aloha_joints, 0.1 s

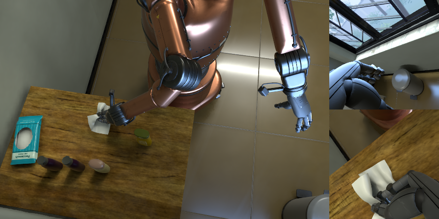R joints 14 82 -65 104 -115 -25 37, 134 -542 37, -67 -60 -43, 18 43 -88, 0, tips 12 29 104, 18 39 104, 4 38 105, -11 39 102. L joints -48 62 -39 79 -4 21 32, 607 -63 292, 0 0 -100, -100 0 0, 81, tips 13 10 103, 18 -89 104, 3 -89 105, -11 -90 102. Torso joints 194. Camera 628 -536 1131, -30 19 -93, 58 81 -2
[-0.842, 1.088, -0.673, 1.383, -0.063, 0.364, 0.551, 1.00, 0.013, 0.010, 0.103, 0.018, -0.089, 0.104, 0.003, -0.089, 0.105, -0.011, -0.090, 0.102, 0.252, 1.432, -1.126, 1.808, -2.013, -0.429, 0.651, 0.00, 0.012, 0.029, 0.104, 0.018, 0.039, 0.104, 0.004, 0.038, 0.105, -0.011, 0.039, 0.102, 0.194]

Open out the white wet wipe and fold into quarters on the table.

[-0.842, 1.088, -0.673, 1.383, -0.063, 0.364, 0.551, 1.00, 0.013, 0.010, 0.103, 0.018, -0.089, 0.104, 0.003, -0.089, 0.105, -0.011, -0.090, 0.102, 0.251, 1.432, -1.127, 1.808, -2.013, -0.430, 0.651, 0.00, 0.013, 0.030, 0.104, 0.018, 0.049, 0.105, 0.003, 0.050, 0.105, -0.011, 0.050, 0.102, 0.194]
